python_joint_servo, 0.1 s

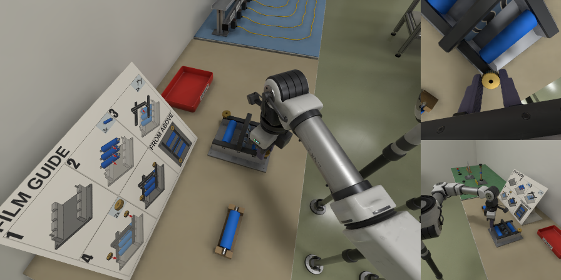R joints -83 86 82 134 87 98 157, 567 98 70, 0 0 -100, -47 -88 0, 26. Torso joints 600. Base. Camera 590 429 576, 22 -52 -82, -94 -33 -4
arm.servo_j([-1.455, 1.505, 1.437, 2.347, 1.521, 1.713, 2.745])
arm.gripper.move(0.026)
torso.move(0.600)
base.move(0.000, 0.000, 0.000)

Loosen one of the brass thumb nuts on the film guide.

arm.servo_j([-1.458, 1.517, 1.442, 2.348, 1.516, 1.699, 2.389])
arm.gripper.move(0.000)
